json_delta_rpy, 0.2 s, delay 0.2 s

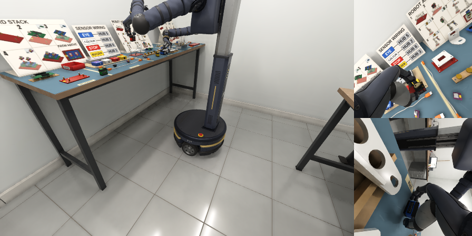R 445 -38 868, 21 72 -67, -96 27 -1, 51, tips 15 10 124, 23 73 124, 7 79 126, -10 42 57, -22 41 52. L 532 248 1021, 0 0 -100, -100 -1 0, 15, tips 15 -32 124, 24 -61 125, 7 -62 126, -10 -43 56, -22 -42 51. Base. Camera -370 1202 1127, 39 -73 -55, -88 -48 2

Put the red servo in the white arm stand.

{"right": {"grip": 0.76, "thumb": {"thumb_x": 0.0, "thumb_y": 1.1, "thumb_z": 0.0}, "index": {"index_x": 0.2, "index_y": 2.0, "index_z": -0.9}, "middle": {"middle_x": -0.9, "middle_y": -0.5, "middle_z": 0.2}, "little": {"little_x": -0.2, "little_y": -0.2, "little_z": 1.0}}, "left": {"grip": 0.00}}
